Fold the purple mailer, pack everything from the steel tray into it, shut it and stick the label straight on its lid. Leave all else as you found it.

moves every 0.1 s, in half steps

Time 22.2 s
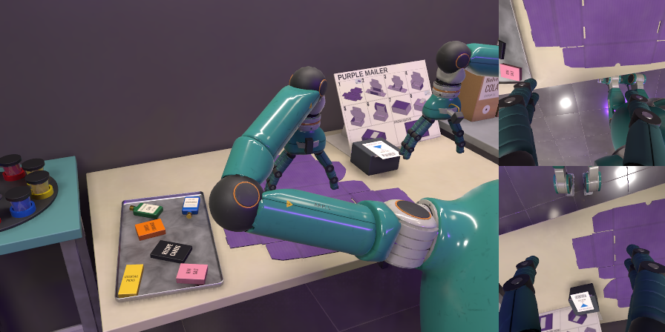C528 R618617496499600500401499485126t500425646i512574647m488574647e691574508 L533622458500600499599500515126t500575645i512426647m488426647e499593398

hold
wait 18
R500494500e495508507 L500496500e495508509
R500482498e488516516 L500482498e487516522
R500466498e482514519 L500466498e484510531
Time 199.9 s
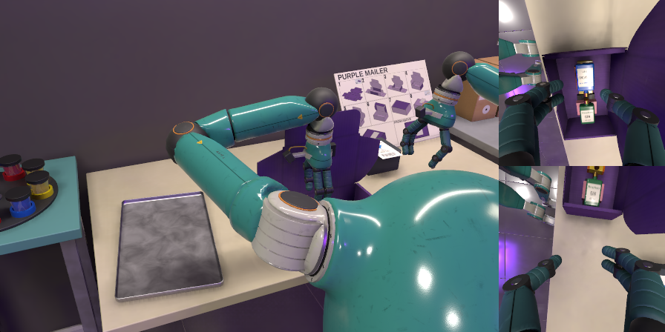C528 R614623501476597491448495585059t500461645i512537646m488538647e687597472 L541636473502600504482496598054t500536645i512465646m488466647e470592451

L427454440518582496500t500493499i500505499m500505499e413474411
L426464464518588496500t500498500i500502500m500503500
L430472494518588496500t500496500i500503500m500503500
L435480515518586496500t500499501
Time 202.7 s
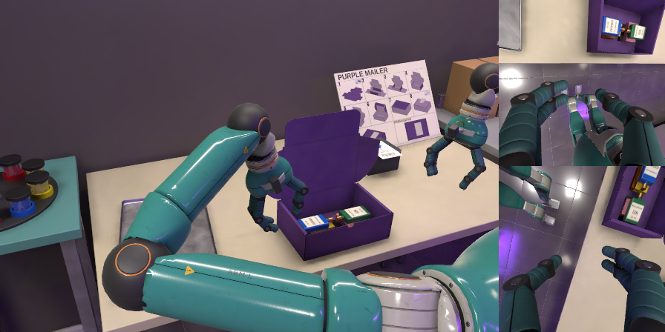C528 R621624475478597487434495575059t500461645i512537646m488538647e699597459 L521622429529593520588465532040t500529645i512472646m488472646e469592357

hold
hold
hold
R485484534488508518500t500502500i500499500m500498500 L491500534515524504500t500499500i500501500m500501500
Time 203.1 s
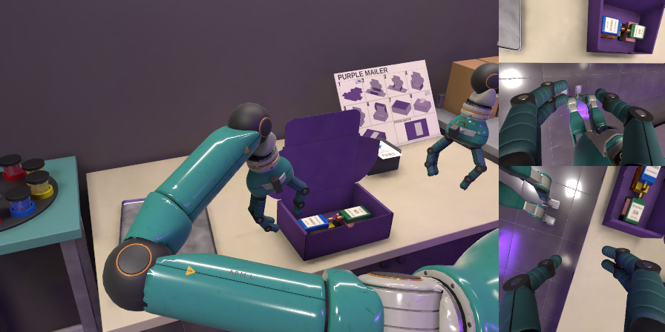C528 R621623475477596487434494575059t500461645i512537646m488538647e699597459 L521622430529593521589465530040t500529645i512472646m488472646e469592357

R471468569475514536500t500508499i500494499m500494499 L481500567529548508500i500500501m500499500
R466464586470516543500t500502500i500499500m500498500 L475502582536556509500t500496499i500503499m500502499
R463464584472518542500t500510498i500492499m500492499 L473502583538556509500t500498500i500502500m500502500
R463462580472518542500t500503500i500497500m500497500 L475500580538556511500t500496499i500504499m500503500
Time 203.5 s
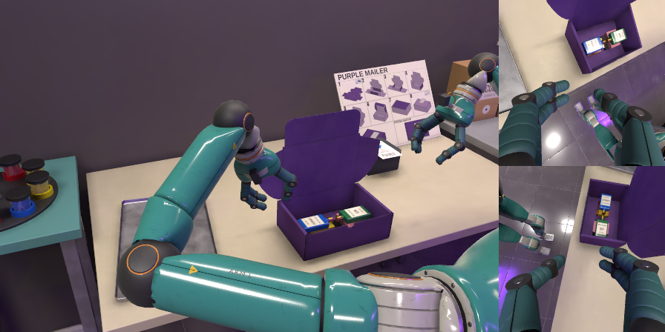C528 R613614493446579472446493584046t500468644i512532646m488532646e693601462 L516622447534588532594470482036t500526645i512474646m488474646e470599364

R463462580471518540500t500505500i500496500m500496500 L475500580538556511500t500500501i500502501m500502501
R463464582473518540500t500513498i500490499m500490499 L475500582538558511500t500497500i500502500m500501500
R458466579473518540500t500503501i500496501m500496501 L475500580538558511500t500493499i500505499m500504499
R449468570477516536500t500501501i500496501m500497500 L475500580538556511500t500499500i500501500m500501500
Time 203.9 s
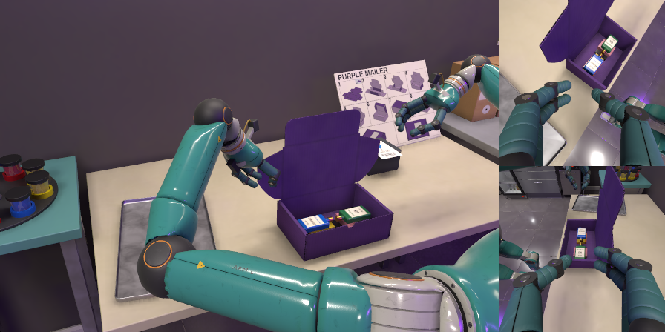C528 R604606509422552466459498591033t500476644i512526646m488526646e681604466 L510622465543581539578488439028t500521645i512478646m488476646e474606375

R438470559482512529500t500501500i500498500m500498500 L477500580538556511500m500499500
R419474542488508518500t500501500i500497500m500497500 L477502582538558511500m500500501
R411480525t500505499i500496499m500496499 L476500576536554509500
R441488512500502502500t500512497i500491498m500491498 L486500546523532505500
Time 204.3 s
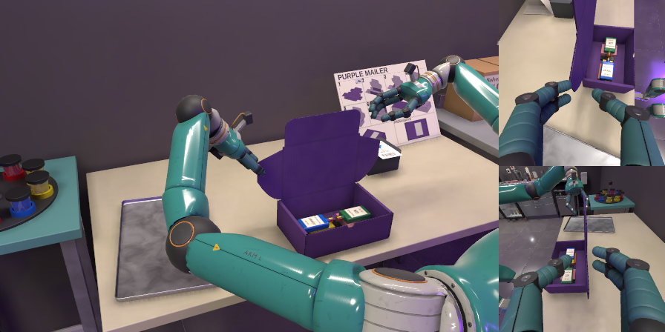C528 R587600517416541465462501593027t500478644i512523646m488523646e661600470 L505622482554574539548511413030t500524645i512477647m488476647e482607389

R480496503t500501500i500498500m500498500 L496500515508510503500
Rt500496502i500502501m500502501
R502498500
Rt500496501 L498500500
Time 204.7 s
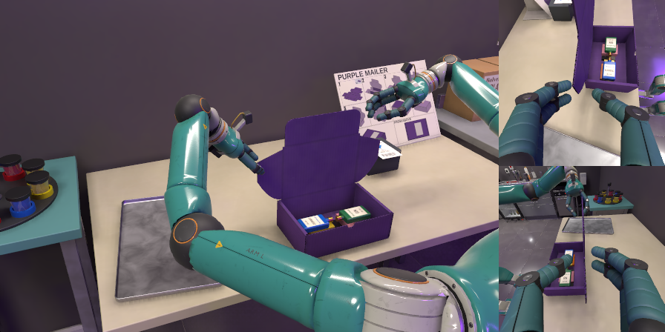C528 R586600517415540466463500593028t500477646i512522646m488522646e659599470 L506622482554574539547513412030t500524645i512477647m488477647e483607391

hold
hold
hold
R472500490t500502500i500499500m500499500 L514520512t500498500i500502500m500502500
R443500482498500498500t500506498i500496499m500496499 L525538523500500498500t500495499i500504499m500505499
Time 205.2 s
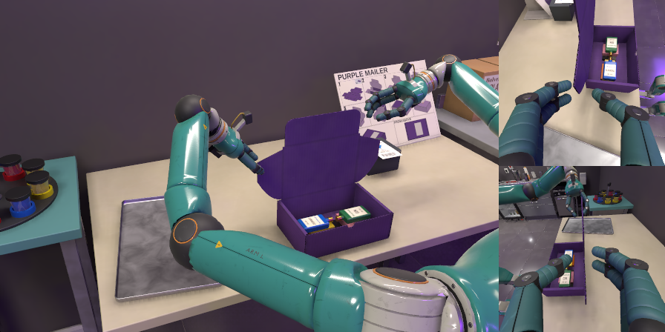C528 R584600517415541466463500593029t500476645i512523646m488523646e659599470 L506623483554574540547513413030t500524645i512477647m488477647e483608392

R439502480t500501500i500499500m500499500 L525540523t500499500i500501500m500501500
R451500485t500504499i500496499m500497499e486502498 L521528517500500498500t500496499i500504499m500504499
R466500489t500501501i500498501m500498501e492502497 L516520512t500498500i500502500m500503500
R477498491t500501500i500499500m500499500e496500499 L513516508m500502500
